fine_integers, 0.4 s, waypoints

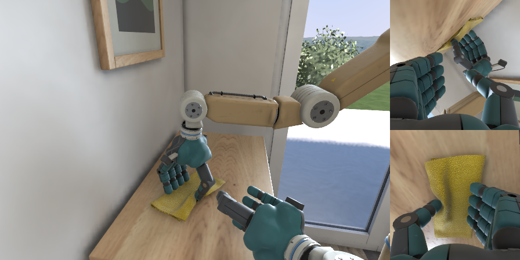R 650 -104 991, 7 -3 -100, 90 -42 8, 60, tips 0 -44 180, 43 42 184, 14 42 184, -14 42 184, -43 42 184. L 498 22 1053, 57 -79 -21, 74 39 56, 49, tips 0 39 180, 43 -36 184, 14 -36 184, -14 -36 184, -43 -36 184. Camera 506 472 1423, 19 -91 -38, -98 -20 0
65015,-10401,99072,25945,16576,711,6042,0,-4427,18022,4273,4195,18354,1425,4195,18354,-1424,4195,18354,-4273,4195,18354,49764,2172,105252,12511,12750,-2440,4934,0,3910,18049,4273,-3604,18381,1424,-3604,18381,-1424,-3604,18381,-4273,-3604,18381

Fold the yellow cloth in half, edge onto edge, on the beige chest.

63951,-10058,100951,25989,16604,577,3833,0,-2986,17838,4273,3265,18260,1424,3265,18260,-1424,3265,18260,-4273,3265,18260,49769,2169,105243,12519,12753,-2429,4970,0,3983,18045,4273,-3616,18373,1424,-3616,18373,-1424,-3616,18373,-4273,-3616,18373
